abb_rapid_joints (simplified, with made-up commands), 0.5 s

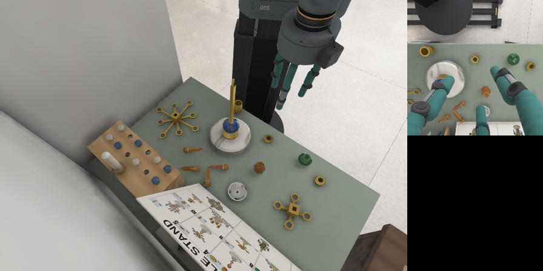R joints -59 77 18 136 -8 30 -39, 380 59 246, -1 0 -100, -23 97 0, 66. Torso joints 876. Base. Camera 792 -33 706, -48 -17 -86, -21 97 -7
MoveAbsJ [-59.2,76.7,18.1,136.4,-7.6,30.2,-38.6], v10, fine, tool0;
g_MoveTo 66.4;
Set_torso [876.4];
Set_base [0.0,0.0,0.0];

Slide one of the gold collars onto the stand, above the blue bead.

MoveAbsJ [-62.0,80.0,33.3,137.2,-2.8,11.1,-34.2], v150, fine, tool0;
Set_torso [874.5];
